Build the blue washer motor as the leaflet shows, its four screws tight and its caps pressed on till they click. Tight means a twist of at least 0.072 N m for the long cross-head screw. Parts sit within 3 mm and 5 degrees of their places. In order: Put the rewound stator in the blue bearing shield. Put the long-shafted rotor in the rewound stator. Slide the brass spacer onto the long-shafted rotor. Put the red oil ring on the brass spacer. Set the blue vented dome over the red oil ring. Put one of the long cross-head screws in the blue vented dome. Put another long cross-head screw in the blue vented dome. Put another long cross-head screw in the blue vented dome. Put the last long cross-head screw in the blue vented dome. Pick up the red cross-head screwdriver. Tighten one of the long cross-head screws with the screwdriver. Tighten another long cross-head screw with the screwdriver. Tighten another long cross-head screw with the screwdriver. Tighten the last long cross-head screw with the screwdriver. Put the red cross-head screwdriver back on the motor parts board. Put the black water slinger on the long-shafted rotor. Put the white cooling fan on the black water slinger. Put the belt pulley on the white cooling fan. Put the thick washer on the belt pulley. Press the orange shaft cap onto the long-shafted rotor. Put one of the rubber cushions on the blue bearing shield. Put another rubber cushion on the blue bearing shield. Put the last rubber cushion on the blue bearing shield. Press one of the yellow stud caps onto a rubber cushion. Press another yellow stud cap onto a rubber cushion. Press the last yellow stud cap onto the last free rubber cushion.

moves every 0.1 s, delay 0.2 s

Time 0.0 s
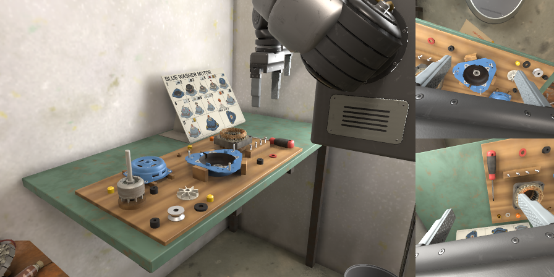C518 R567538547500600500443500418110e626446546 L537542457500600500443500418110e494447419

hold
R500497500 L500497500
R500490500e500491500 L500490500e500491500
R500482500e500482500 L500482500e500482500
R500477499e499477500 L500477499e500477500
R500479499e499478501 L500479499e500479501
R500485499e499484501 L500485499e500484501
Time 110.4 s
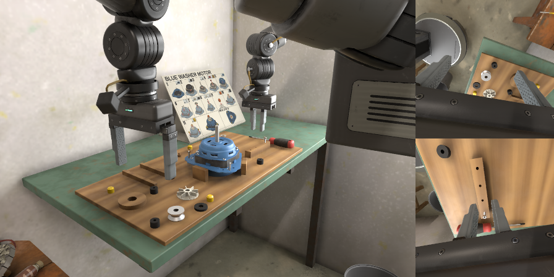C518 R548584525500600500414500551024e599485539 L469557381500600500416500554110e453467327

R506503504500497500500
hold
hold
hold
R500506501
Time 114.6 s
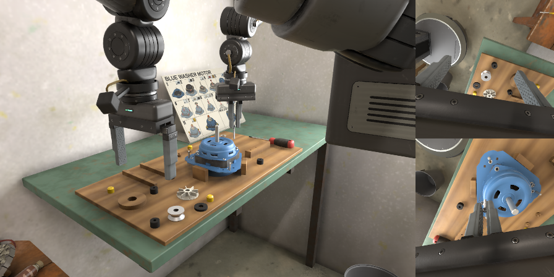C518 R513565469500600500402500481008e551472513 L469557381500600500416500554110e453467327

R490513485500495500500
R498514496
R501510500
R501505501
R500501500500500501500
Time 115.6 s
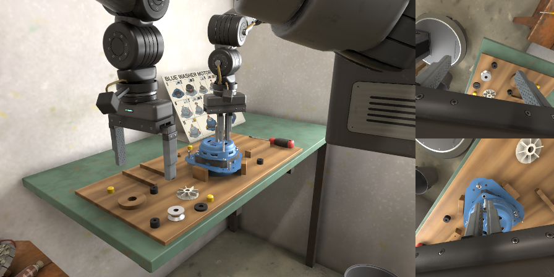C518 R510571463500600500403500474008e543476506 L469557381500600500416500554110e453466327

hold
R500502500
R501506501
R501510501
R501513501
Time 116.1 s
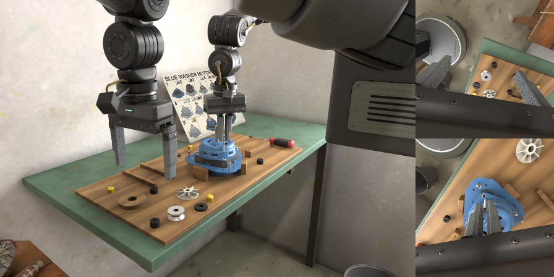C518 R510572463500600501403500474008e543476506 L469557381500600500416500554110e453466327

R501512500
R501509500
R500506500
R500505500
R500503500
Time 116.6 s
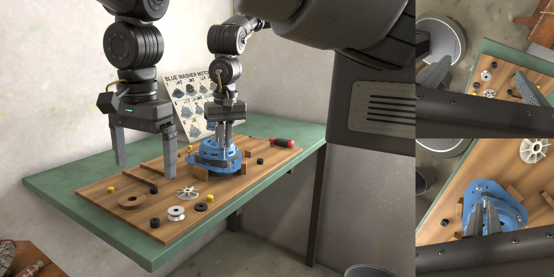C518 R510577463500600501403500474008e542480506 L469557381500600500416500554110e453466327

R500502500
hold
hold
hold
R501504500
R501510501
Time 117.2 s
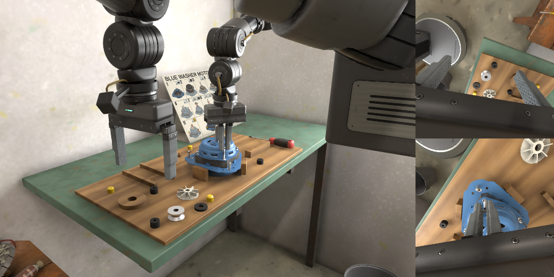C518 R510578463500600501403500474008e542481506 L469557381500600500416500554110e453466327

R500516501
R500518500
R500515499
R500508500
R500503500
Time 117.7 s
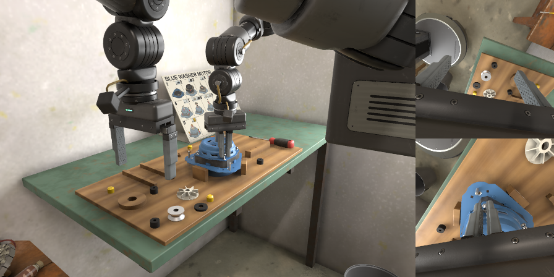C518 R510585463500600501403500474008e541487506 L469557381500600500416500554110e453466327

R501501500
hold
hold
R501501500499500500508
hold
hold
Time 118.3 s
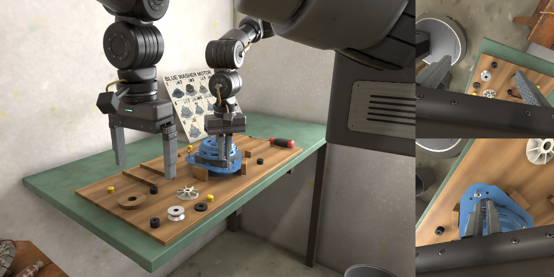C518 R510586463500600501403500474008e541487506 L469557381500600500416500554110e453466327

hold
R500494500
R500485500
R501476501501503500500
R503470504500508500500
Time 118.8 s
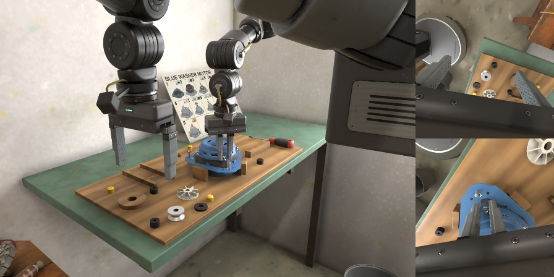C518 R510583463500600500403499474016e542486507 L469557381500600500416500554110e453466327

R507472507500517500536e510478507
R510479511500526500500
R513486513500532499500
R513489514500534499500
R513492515500534500500e514487510
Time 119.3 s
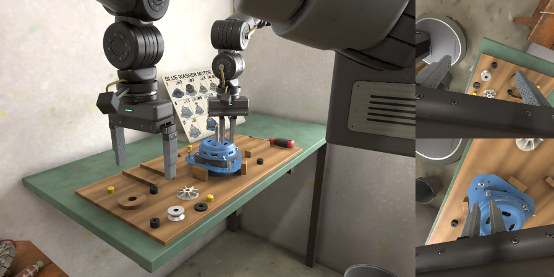C518 R514571467500600500400500508037e547477511 L469557381500600500416500554110e453466327

R513496514500534500500e514487510
R514500514500535500500e514495511
R514503514500535500500e514504513
R513505514500534500500e513506512
R513505514500534500500
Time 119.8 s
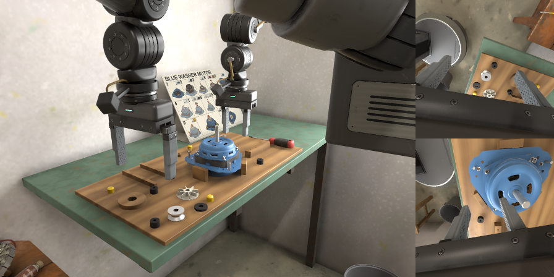C518 R520570474500600500423500564052e555474517 L469557381500600500416500554110e453466327

R514505514500534500500
R514505514500534500500
R513505514500534500500
R513505515500535500500
R513505514500535500500
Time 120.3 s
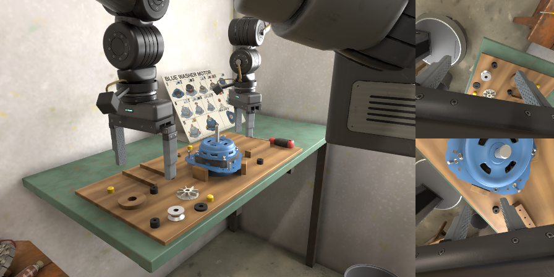C518 R526572481500600500467500594052e562478524 L469557381500600500416500554110e453466327

R513505514500534500500e516504510
R513505514500534500500e517503510
R513505514500534500500e517503510
R514505514500534500500
R514505514500534500500
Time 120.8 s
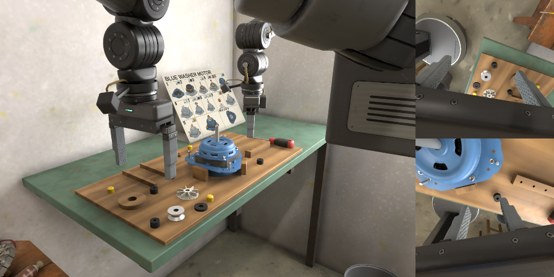C518 R534575489500600500533500594052e571481529 L469557381500600500416500554110e453466327

R514505514500534500500
R513505514500534500500
R513505514500534500500
R513505514500535500500
R513504514500534500500e518502506
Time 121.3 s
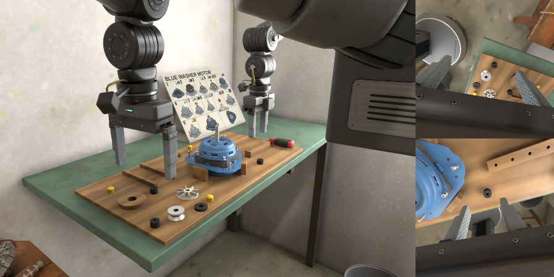C518 R540578496500600500581500559052e581484534 L469557381500600500416500554110e453466327

R513505514500534500500
R514505514500534500500
R514505514500534500500
R513505514500534500500
R513505514500534499500
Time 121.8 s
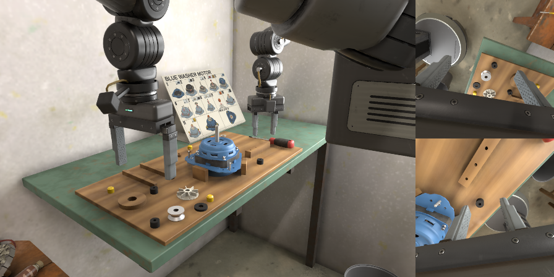C518 R547580503500600500600500508052e591486537 L469557381500600500416500554110e453466327

R513505514500534499500e519502505
R513504514500534500500e518500503
R513504514501534500500
R514505514500534500500
R514506514500535500500
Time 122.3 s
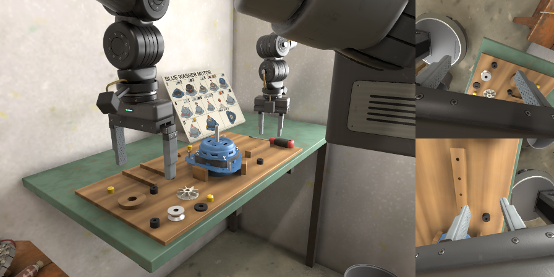C518 R554583511500600500583500445052e600488539 L469557381500600500416500554110e453466327

R513505514500535500500
R513505514500534500500
R513505514500534500500
R513505514500534500500
R513505514500534500500e518502501
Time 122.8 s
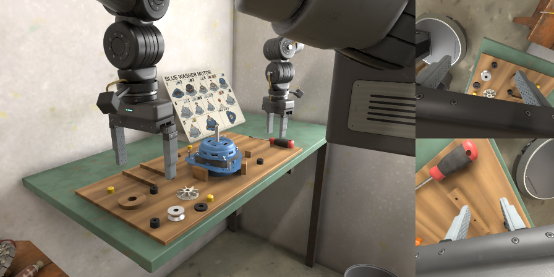C518 R560585517500600500542500409052e611491541 L469557381500600500416500554110e453466327

R514505514500534500500e518501501
R513505514500534500500e517501500
R511504511500527500500
R506501506500514500500
hold
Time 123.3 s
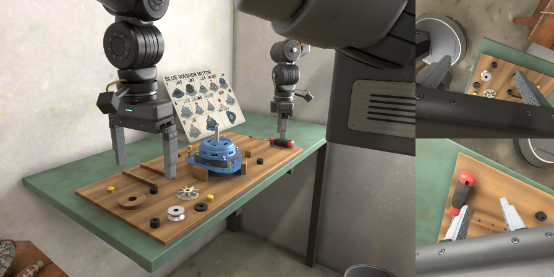C518 R566588524500600500484500401052e619492540 L469557381500600500416500554110e453466327

hold
hold
R505502505500514500500
R510504511500527500500
R513505514500532500500
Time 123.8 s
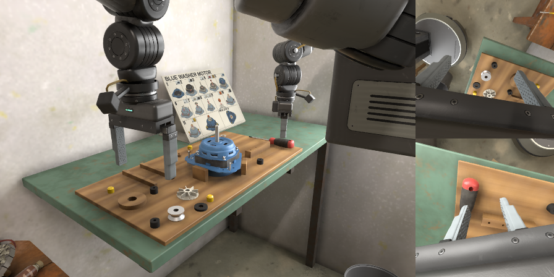C518 R568588526500600500471500404052e621493540 L469557381500600500416500554110e453466327

R511504512500528500500
R508503508500521500500
R505502505500513500500
R502501503501506500500
R501500501
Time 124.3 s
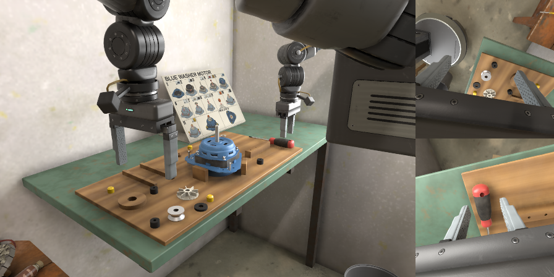C518 R573590531500600500435500424052e626494540 L469557381500600500416500554110e453466327

R500500500500500500500
hold
hold
R500508500
R500517500
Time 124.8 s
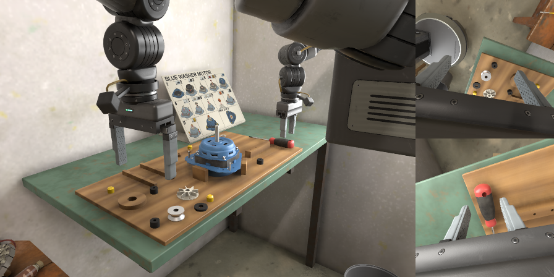C518 R573590531500600500432500426052e627494540 L469557381500600500416500554110e453466327

R500524500
R500525500e492507501
R500520500e492507500
R500512501e495504500
R500505500e498501500
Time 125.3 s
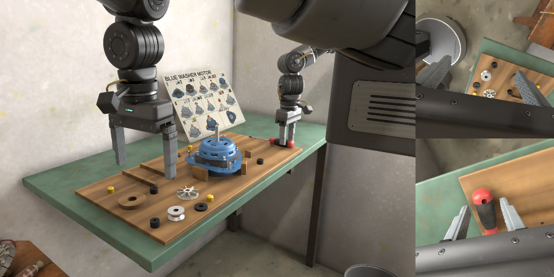C518 R573600531500600500432500426052e623498540 L469557381500600500416500554110e453467327

R500502499e499501500
Re501500500
R500500500500500500460
R500500500500500500460
R500500500500500500460
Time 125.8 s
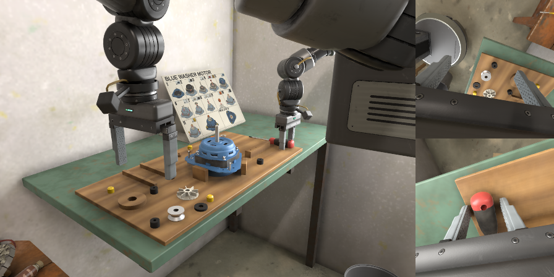C518 R573602531500600500432500426052e623499540 L469557381500600500416500554110e453466327

hold
hold
R500500500500500500460
R500500500500500500465
hold
hold
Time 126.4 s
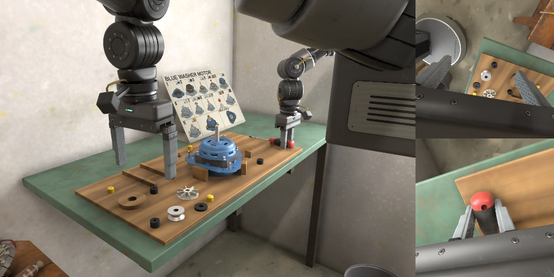C518 R573602531500600500432500426033e623499540 L469557381500600500416500554110e453466327

hold
R496488500500494499500
R490477500499487498500
R483473500499478497500
R479477501499472496500
R476482502500469496500
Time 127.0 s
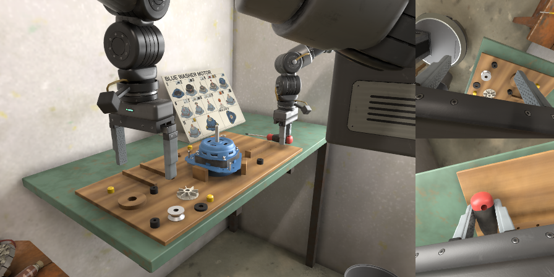C518 R569595531502600499446500416033e620496540 L469557381500600500416500554110e453466327

R475485503501468496500
R477487502502468496500
R476487502502468496500e466487497
R476487502502468496500e465486495
R475487502502468496500
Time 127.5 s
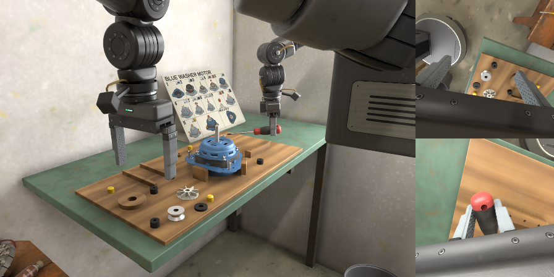C518 R557588532509600503499503400033e603491540 L469557381500600500416500554110e453466327

R475487502502468496500
R476488503502468496500
R476487503502467496500
R475487503502468496500
R475487502502468496500e474486490
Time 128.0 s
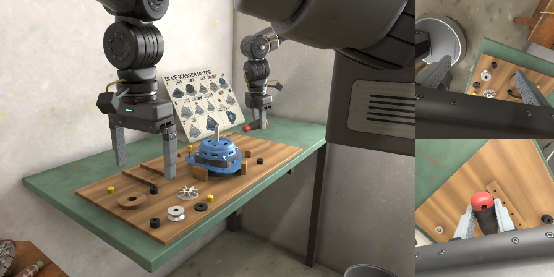C518 R545581534512598513554504416033e588485537 L469557381500600500416500554110e453466327

R475487502502468496500
R474487502502468496500
R474487503502468496500
R474489503503467497500
R474492503504467499500
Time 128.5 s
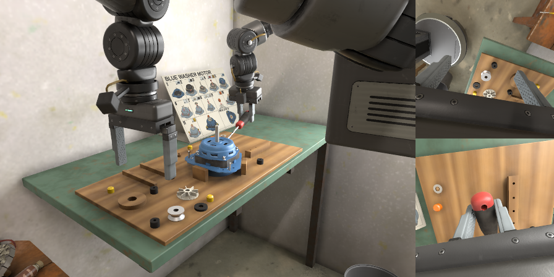C518 R532575535509597522591501458033e576479532 L469557381500600500416500554110e453466327

R474494502504468500500
R473495502504468500500e492493495
R473499502504468501500e494494496
R472503501504468502500e498505500
R473506501504468502500e504512504
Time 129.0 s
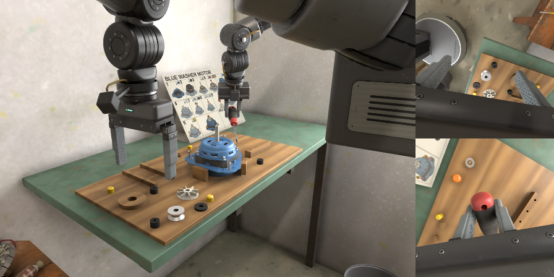C518 R518572536495595530599500515033e571476529 L469557381500600500416500554110e453466327

R473507501504467503500e505513505
R473506501503467503500
R473506500503468503500
R475508500503471503500
R479511499503474502500
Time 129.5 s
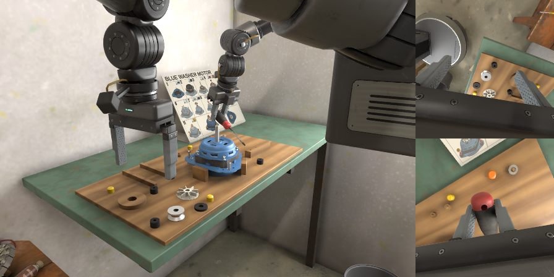C518 R502576537473592527572501569033e573480530 L469557381500600500416500554110e453466327

R487516499502483501500
R495519499500492501500
R503516496
R508509494
R508504494
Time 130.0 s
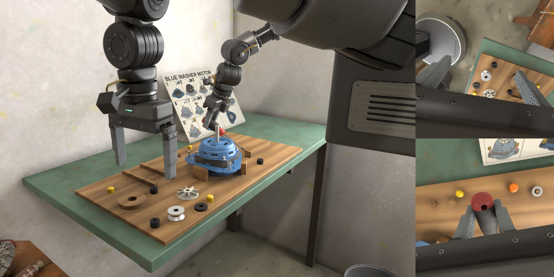C518 R498584536466591523556500583033e573486531 L469557381500600500416500554110e453466327

R506502496
R505496496499500498500
R507491495498500496500
R511485492497500494500
R515480490496500493500e501479498
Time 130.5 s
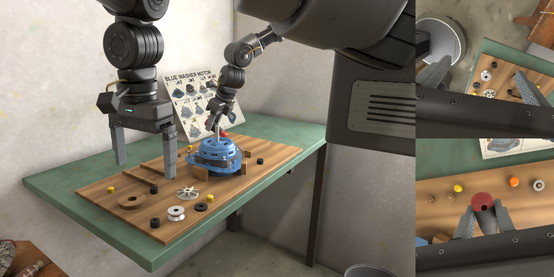C518 R501582534467592522556500583033e575485532 L469557381500600500416500554110e453466327

R517478489495500492500
R518478488494500492500
R518480487494500492500
R519482486494500492500
R520483486494500492500
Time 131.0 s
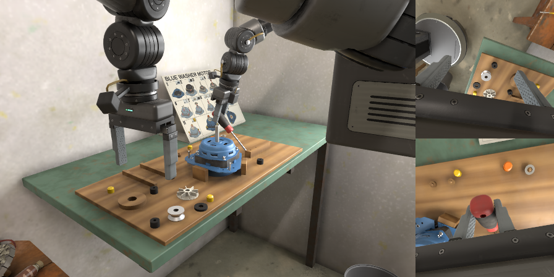C518 R509573529478596515556500583032e577476531 L469557381500600500416500554110e453466327

R522484485494500492500
R523487483494500492500
R522489484494500492500
R515494490
R507497496
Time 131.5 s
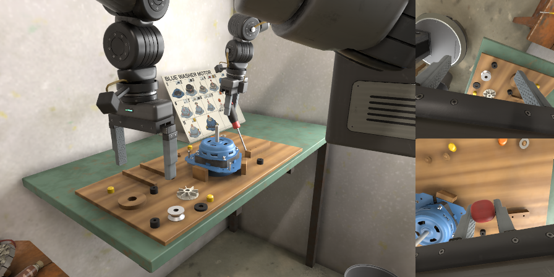C518 R519566521489599507556500583032e580471531 L469557381500600500416500554110e453466327

hold
hold
R511497492497500495500
R521495486496500493500
R526496483495500492500
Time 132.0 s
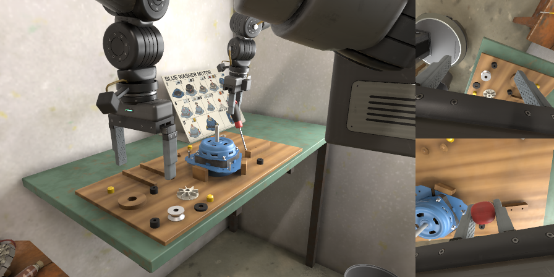C518 R522564520491599505556500583032e581470532 L469557381500600500416500554110e453466327

R524498484496500494500e506495501
R520500487497500495500e505496501
R516503490497500495500e503499501
R511504493e501501501
R507505495
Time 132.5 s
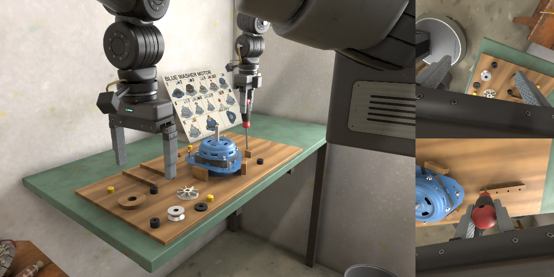C518 R532563512499600501556500583032e585468532 L469557381500600500416500554110e453466327

hold
hold
hold
R501500501
R500492502498499498500
R499475502498491498500
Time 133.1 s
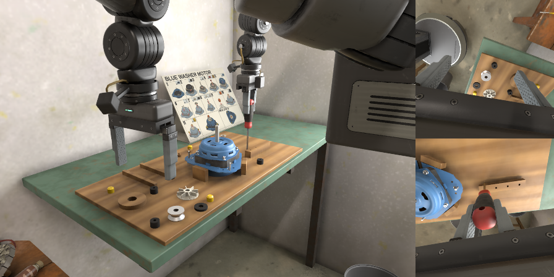C518 R533562512500600500556500583031e585467532 L469557381500600500416500554110e453467327

R499460500499482499500
R500453498500477500500
R500453498500475500500e510469491
R499457498500472500500e507470489
R496465495500468500500e503474489
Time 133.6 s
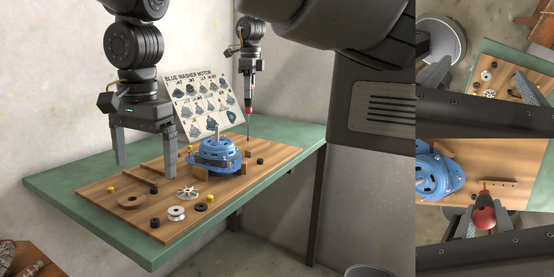C518 R533542512501600499525501597031e588456530 L469557381500600500416500554110e453466327

R493479486500458500500e495482490
R490491478500448500500e486488489
R489498473500442500500e483491489
R488500473499441501500e483491488
R488500474499441500500
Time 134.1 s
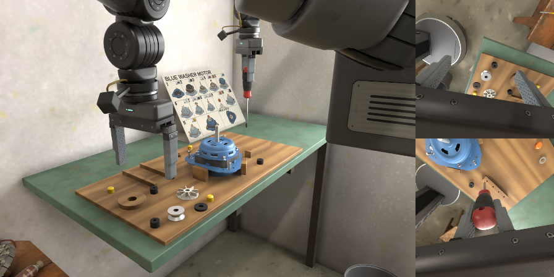C518 R529535503501600500445501583031e585447524 L469557381500600500416500554110e453466327

R489500474499440500500
R489500474500441501500
R489500473500441501500
R489501475500443500500e483492485
R490503477499448500500e483493485
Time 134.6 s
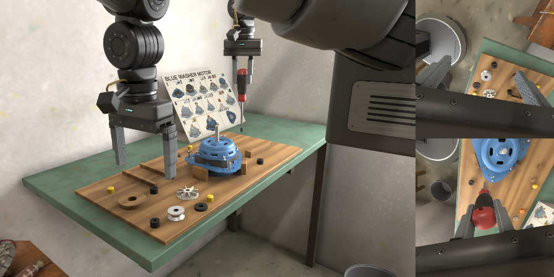C518 R523535490500600501400500494031e575444517 L469557381500600500416500554110e453466327

R493508485499462500500e487499492
R497511493500478500500
R500509499500491500500
hold
hold
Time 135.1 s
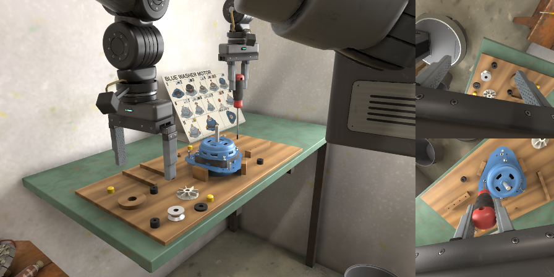C518 R521539484500600500414500449031e569443513 L469557381500600500416500554110e453466327

hold
hold
R499509501
R499517502500499501500
R499518502
